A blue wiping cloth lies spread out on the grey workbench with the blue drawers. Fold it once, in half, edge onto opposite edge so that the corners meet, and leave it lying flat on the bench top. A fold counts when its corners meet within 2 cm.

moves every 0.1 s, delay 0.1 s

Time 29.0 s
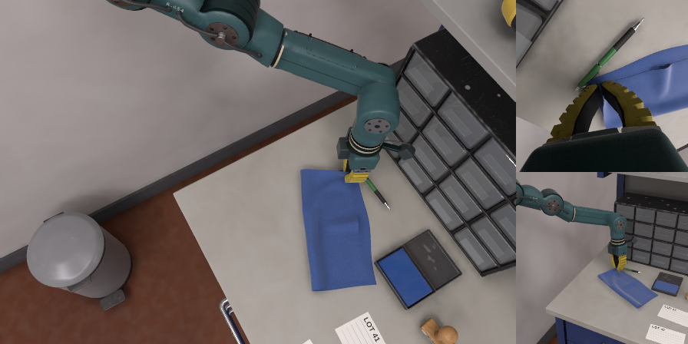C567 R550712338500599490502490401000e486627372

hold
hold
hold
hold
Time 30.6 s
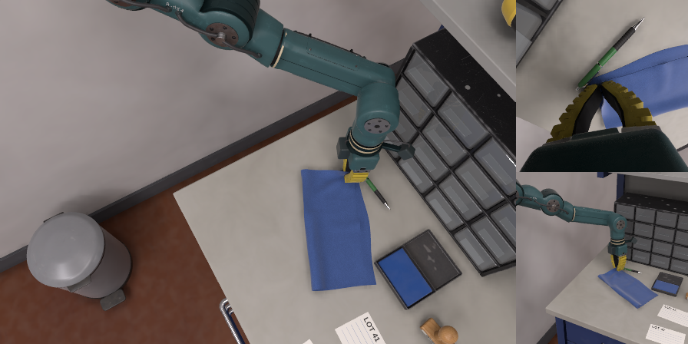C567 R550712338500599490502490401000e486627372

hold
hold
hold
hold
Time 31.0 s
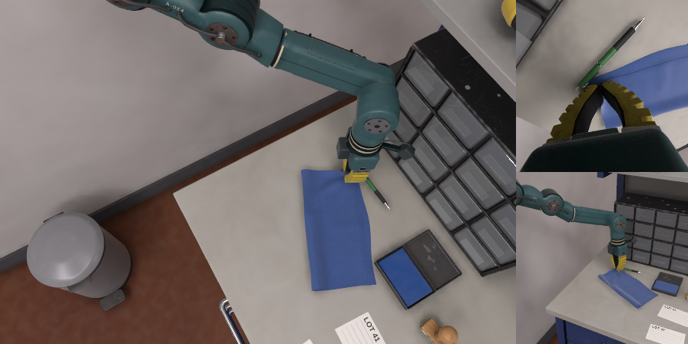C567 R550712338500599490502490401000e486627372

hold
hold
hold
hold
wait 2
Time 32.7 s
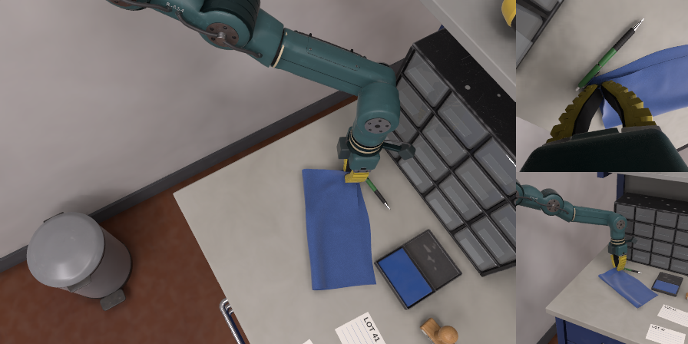C567 R550712338500599490502490401000e486627372

R500500500
hold
hold
hold
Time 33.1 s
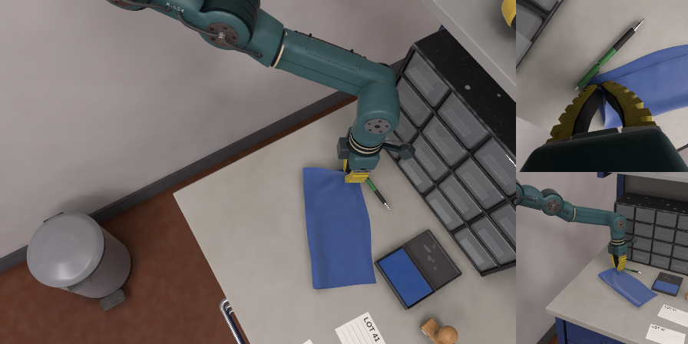C567 R550712338500599490502490401000e486627372

hold
hold
hold
hold
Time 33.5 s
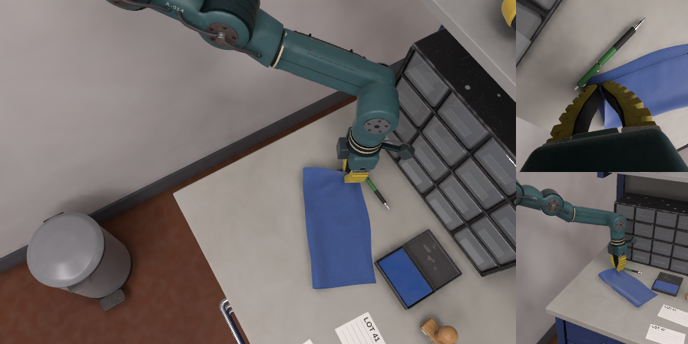C567 R549712338500599490502490401000e486627372

hold
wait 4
R500500500500500500520
hold
hold
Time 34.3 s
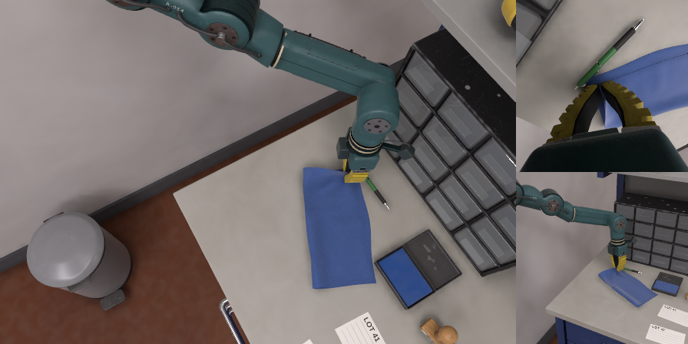C567 R549712338500599490502490401005e486627372

hold
R500500500500500500517
R500499502504500500500
R499497504509500500524
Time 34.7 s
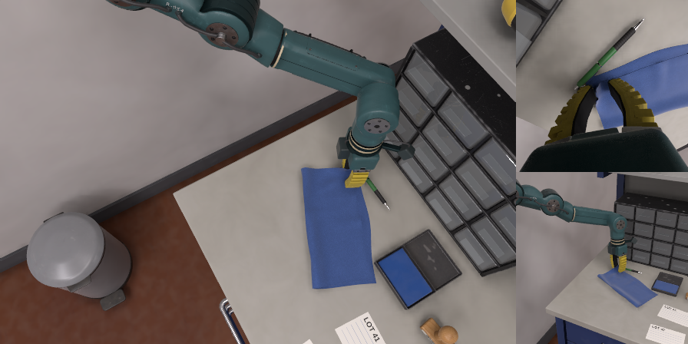C567 R549712338500600491502491400037e486626372

R499496506510500500500
R497496509508500501500
R498497508505500501500
R499498503
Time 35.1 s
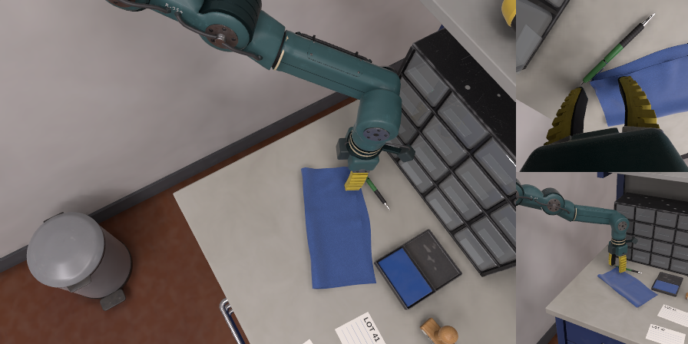C567 R549711341499600503502503400055e486625370

hold
hold
R500489501
R500476502
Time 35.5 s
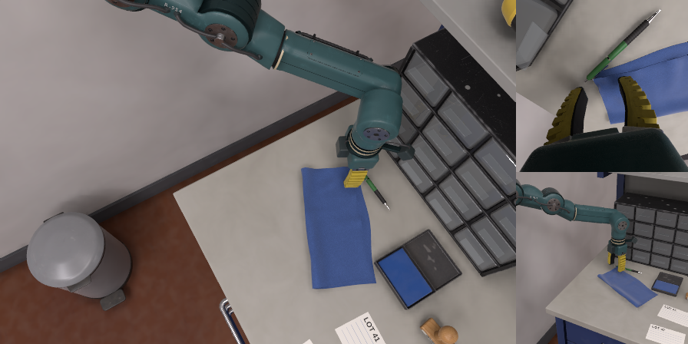C567 R548710342499600504502504400055e486625370

R501464505499500500500
R500458509498500500500
R501455513498500500500
R501458514498500501500
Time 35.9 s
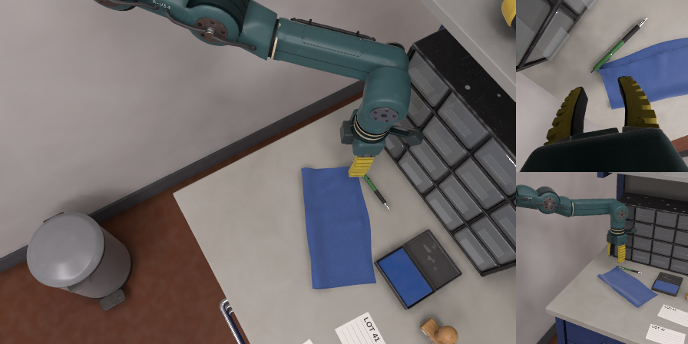C567 R549694345500600502502502400055e480623373

R502467512
R501479508499500501500
R500490504
hold
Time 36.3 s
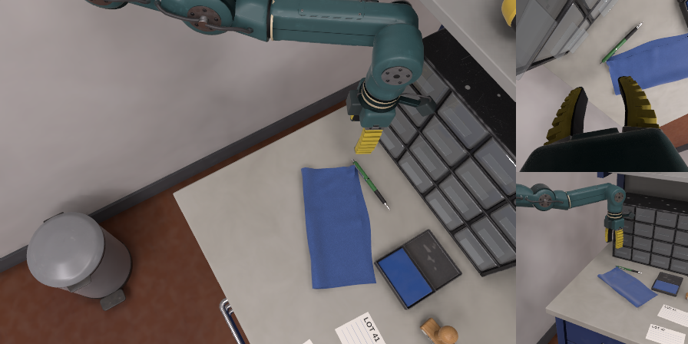C567 R549681349500600499502499400055e479621375

hold
Re499496500
R500500500
hold
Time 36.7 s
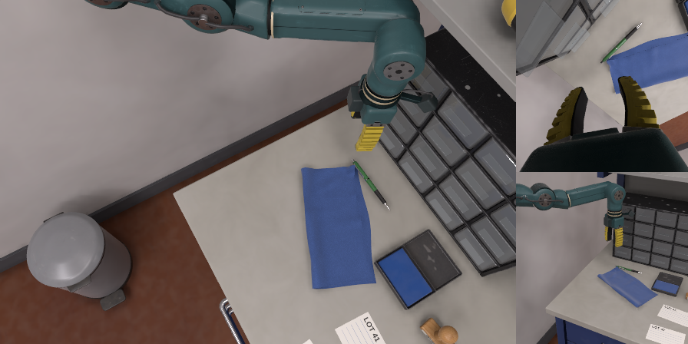C567 R549681349499600500502500400055e479620375

hold
hold
hold
hold
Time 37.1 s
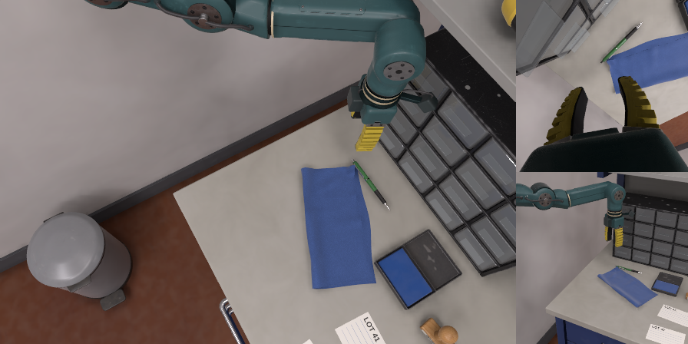C567 R549681349499600500502500400055e479620375

hold
hold
hold
hold
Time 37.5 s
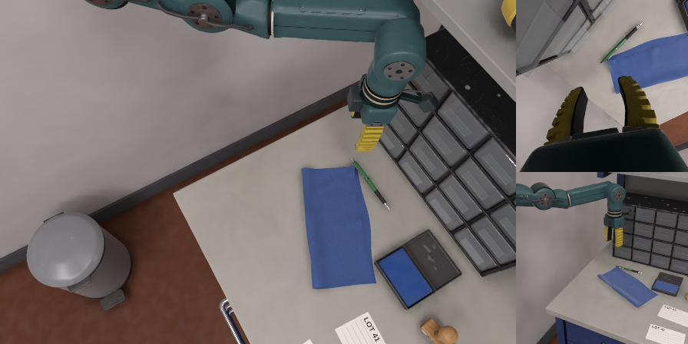C567 R549681349499600500502500400055e479620375

done
